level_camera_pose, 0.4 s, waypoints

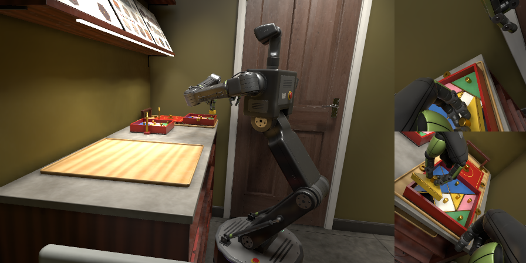R 273 183 1810, 0 100 0, -99 0 14, 7, tips 15 31 124, 15 63 126, 6 43 74, -10 41 66, -21 39 60. L 116 212 1721, 0 100 -1, 11 -1 -99, 4, tips 15 -38 124, 24 -58 125, 6 -56 125, -10 -43 56, -22 -42 51. Base. Camera 1196, 1 22 98, 100 -4 0
R568546703500600500401500514007t500500500i500500500m500500500r500500500l500500500 L529553680500600499511499401004t500500500i500500500m500500500r500500500l500500500 B500500500

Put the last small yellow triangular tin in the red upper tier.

R568546703500600500401500514006t501500500i499499500l499500499 L528555682500600500513499401000t502491497i497508497m500501500l501501500
